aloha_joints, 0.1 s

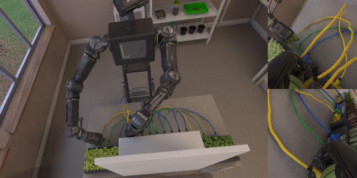R joints 48 41 -47 56 96 -70 -98, 558 -301 20, 23 0 -97, 0 100 1, 1, tips 18 35 106, 19 57 108, 6 45 63, -10 43 56, -22 42 51. L joints 81 -4 -65 43 77 -91 -67, 576 -24 203, 19 33 -92, 29 88 37, 1, tips 18 -35 106, 19 -57 108, 6 -45 63, -10 -43 56, -22 -42 50. Torso joints 462. Base. Camera 830 13 1035, -55 -4 -83, 7 99 -10
[1.418, -0.063, -1.129, 0.748, 1.345, -1.586, -1.168, 0.01, 0.018, -0.035, 0.106, 0.019, -0.057, 0.108, 0.006, -0.045, 0.063, -0.010, -0.043, 0.056, -0.022, -0.042, 0.050, 0.836, 0.712, -0.816, 0.981, 1.680, -1.224, -1.716, 0.01, 0.018, 0.035, 0.106, 0.019, 0.057, 0.108, 0.006, 0.045, 0.063, -0.010, 0.043, 0.056, -0.022, 0.042, 0.051, 0.462, 0.000, 0.000, 0.000]

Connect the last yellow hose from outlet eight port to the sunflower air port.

[1.419, -0.018, -1.161, 0.809, 1.399, -1.529, -1.141, 0.00, 0.020, -0.053, 0.096, 0.022, -0.039, 0.096, 0.006, -0.044, 0.063, -0.010, -0.043, 0.056, -0.021, -0.042, 0.050, 0.785, 0.752, -0.789, 1.076, 1.678, -1.143, -1.734, 0.00, 0.020, 0.051, 0.097, 0.022, 0.039, 0.096, 0.006, 0.045, 0.063, -0.010, 0.043, 0.056, -0.021, 0.042, 0.051, 0.461, 0.000, 0.000, 0.000]
